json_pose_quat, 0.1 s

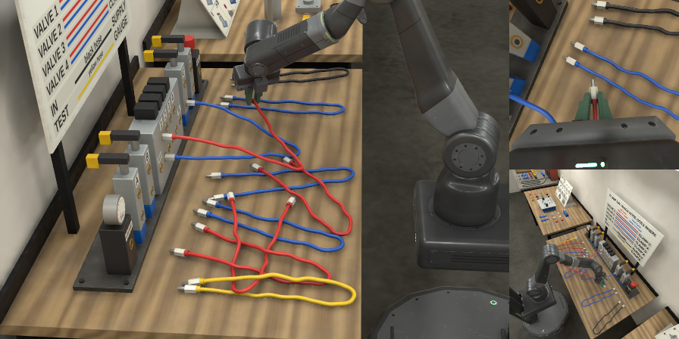R 590 -242 59, 18 -36 -91, -89 -45 0, 13. Base. Camera 302 1563 1025, 13 -83 -54, -99 -13 -5
{"arm": {"position": [0.590, -0.242, 0.059], "rotation": [0.110, 0.833, -0.512, 0.178], "gripper": 0.013}, "base": [0.000, 0.000, 0.000]}

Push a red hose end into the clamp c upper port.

{"arm": {"position": [0.595, -0.239, 0.070], "rotation": [0.102, 0.848, -0.487, 0.184], "gripper": 0.000}}
